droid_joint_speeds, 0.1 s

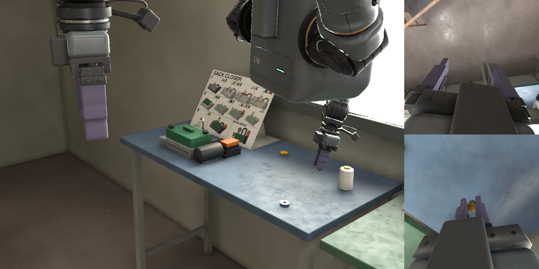R joints -52 50 -99 92 81 -19 64, -284 -318 897, 21 -6 -98, -25 -97 0, 18. L joints 139 35 -139 78 -84 41 118, 541 374 1353, 0 0 -100, 0 -100 0, 94. Torso joints 579. Base. Camera 587 1011 1550, -29 -90 -33, -95 31 1

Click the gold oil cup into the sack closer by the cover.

[0.04, 0.31, 0.02, 0.24, -0.06, 0.01, 0.15, 1.00, 0.00, 0.00, 0.00, 0.00, 0.00, 0.00, 0.00, 0.00, 0.000, 0.000, 0.000, 0.00]
